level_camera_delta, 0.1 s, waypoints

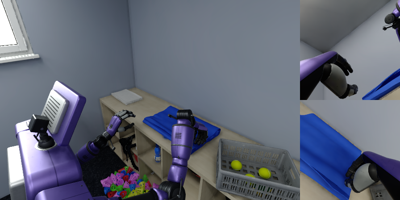R 293 890 1066, -3 100 -3, 77 4 64, 8, tips 27 66 216, 37 99 219, 7 101 218, -22 103 213, -48 107 192. L -199 836 1324, 76 17 62, -13 99 -11, 60, tips 26 -39 218, 37 -125 220, 7 -125 219, -22 -126 213, -48 -129 191. Camera 1757, -2 43 90, 100 4 0

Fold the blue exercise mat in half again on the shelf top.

R505519504503501498505t500496502i500503501m500502501r500500500l500500500 L500500500500500500501t500500500i500500500m500500500r500500500l500500500
